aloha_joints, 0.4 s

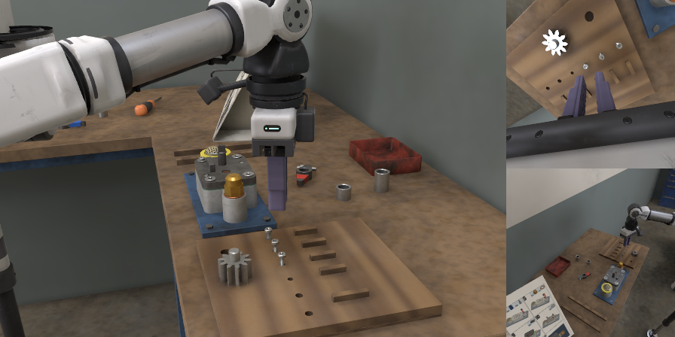R joints 96 99 -74 120 -74 99 -133, 567 -231 107, 0 0 -100, 36 93 0, 15. Torso joints 480. Base. Camera 400 -822 383, 21 91 -36, 97 -24 -3
[1.682, 1.726, -1.296, 2.092, -1.296, 1.728, -2.320, 0.13, 0.480, 0.000, 0.000, 0.000]

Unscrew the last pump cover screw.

[1.684, 1.894, -1.279, 2.180, -1.142, 1.617, -1.403, 0.13, 0.479, 0.000, 0.000, 0.000]
